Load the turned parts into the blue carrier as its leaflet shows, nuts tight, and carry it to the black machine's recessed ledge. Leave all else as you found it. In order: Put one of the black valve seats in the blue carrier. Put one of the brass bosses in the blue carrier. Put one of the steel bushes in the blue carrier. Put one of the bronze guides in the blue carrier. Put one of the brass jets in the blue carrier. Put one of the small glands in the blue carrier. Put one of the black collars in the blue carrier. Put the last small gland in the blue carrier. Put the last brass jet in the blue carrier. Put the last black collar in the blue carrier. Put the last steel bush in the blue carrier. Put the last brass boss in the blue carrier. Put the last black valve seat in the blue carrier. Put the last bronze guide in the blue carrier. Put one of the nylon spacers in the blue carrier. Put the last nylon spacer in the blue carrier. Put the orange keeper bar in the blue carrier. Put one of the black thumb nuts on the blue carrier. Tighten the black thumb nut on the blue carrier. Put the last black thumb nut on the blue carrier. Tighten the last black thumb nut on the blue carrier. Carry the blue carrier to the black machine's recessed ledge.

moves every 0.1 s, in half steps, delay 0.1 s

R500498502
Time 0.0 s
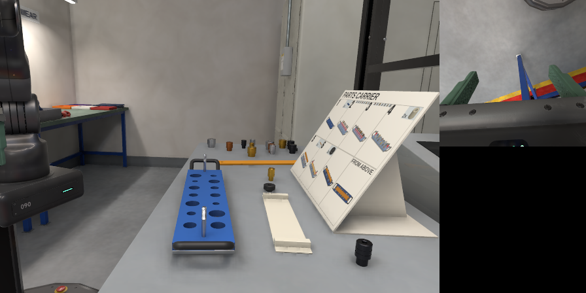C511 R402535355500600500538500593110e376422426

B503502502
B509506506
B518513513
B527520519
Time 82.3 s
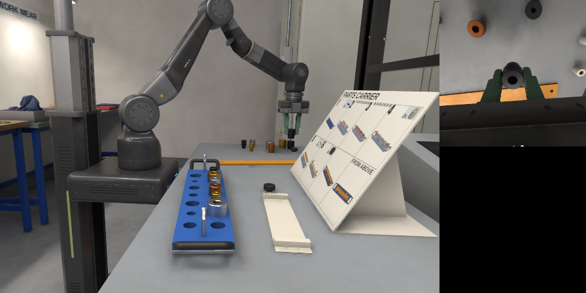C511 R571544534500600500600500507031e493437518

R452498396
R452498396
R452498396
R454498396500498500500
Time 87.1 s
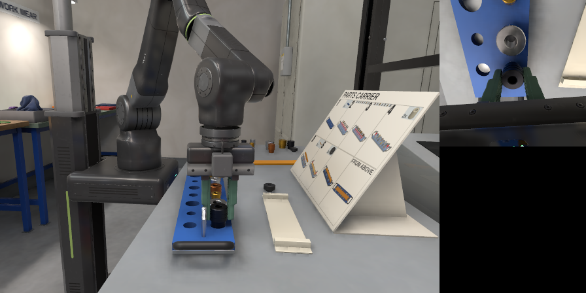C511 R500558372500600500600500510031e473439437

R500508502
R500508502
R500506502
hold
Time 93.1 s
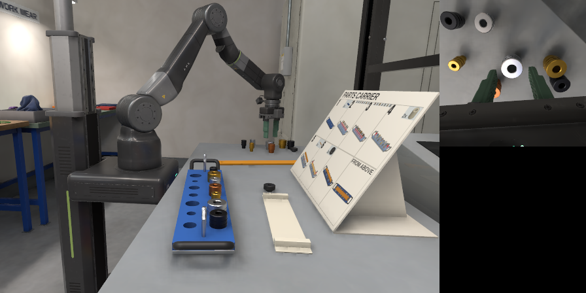C511 R557553568500600500579500561048e489441536

hold
R497520496
R497542496
R498546498
R498534498
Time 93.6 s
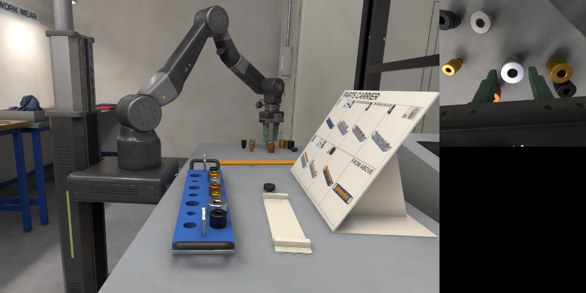C511 R557559567500600500579500561048e490442537

R498518498
hold
R498498498
hold
R498498498500500500460
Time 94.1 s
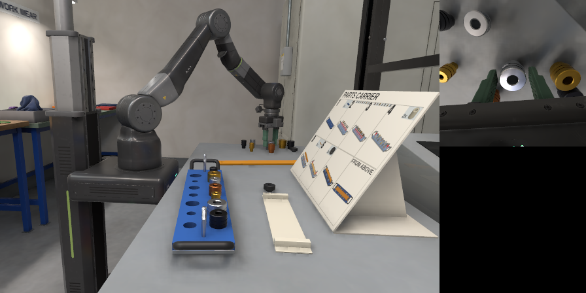C511 R557563567500600500579500561048e492444538

R498498498500500500460
R498498498500500500460
hold
R500498498500500500462
hold
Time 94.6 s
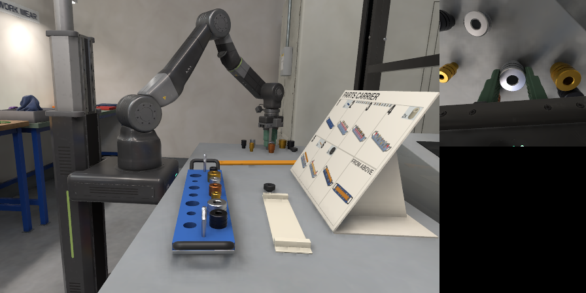C511 R557563567500600500579500561036e492444538

R498494498
R498472498
R498442498
R497414496
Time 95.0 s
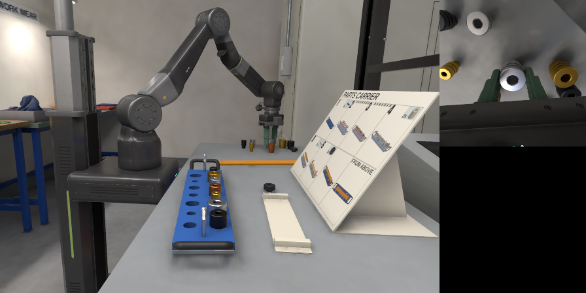C511 R557559567500600500579500561036e491444537

R492400489
R478406465
R462426439
R451456418
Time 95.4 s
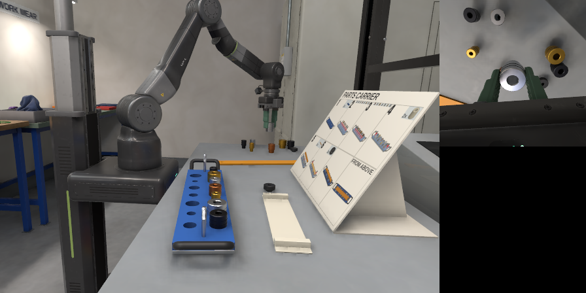C511 R554540562500600500579500561036e483435530

R444482407
R441496406
R441498404500498500500
R441496404
